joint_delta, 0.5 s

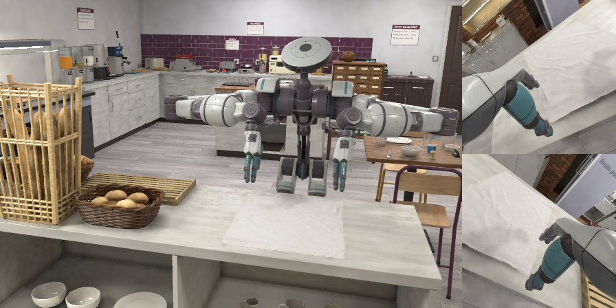R joints 116 54 -86 129 61 -84 75, 625 -143 1026, -10 0 -99, 99 0 -10, 111, tips 21 -5 153, 29 125 155, 6 126 154. L joints 113 62 -84 129 61 -81 69, 626 201 1026, -9 0 -100, -100 0 9, 110, tips 22 6 153, 30 -121 156, 6 -128 154. Torso joints 441. Camera 2396 191 1599, -94 -23 -27, -24 97 1

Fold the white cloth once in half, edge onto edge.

R491452482364448574439463t500522500i500486500m500479500 L494440480363449572448464t500478500i500513499m500521500 T498
